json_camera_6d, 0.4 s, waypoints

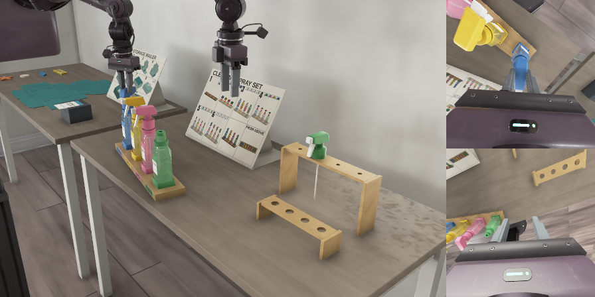R 18 -157 1156, -1 92 39, 40 36 -84, 50. L -352 -217 1582, 1 92 40, -88 -19 44, 23. Base. Camera 679, 0 -92 -40
{"right": {"position": [0.018, -0.157, 1.156], "rotation": [0.915, -0.154, 0.373, 0.403, 0.364, -0.840], "gripper": 0.050}, "left": {"position": [-0.352, -0.217, 1.582], "rotation": [-0.480, 0.353, -0.803, -0.877, -0.187, 0.442], "gripper": 0.023}, "base": [0.000, 0.000, 0.000]}

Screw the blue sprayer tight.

{"right": {"position": [0.018, -0.157, 1.156], "rotation": [0.915, -0.155, 0.373, 0.403, 0.363, -0.840], "gripper": 0.050}, "left": {"position": [-0.352, -0.216, 1.582], "rotation": [-0.955, 0.124, -0.270, -0.297, -0.376, 0.878], "gripper": 0.000}, "base": [0.000, 0.000, 0.000]}
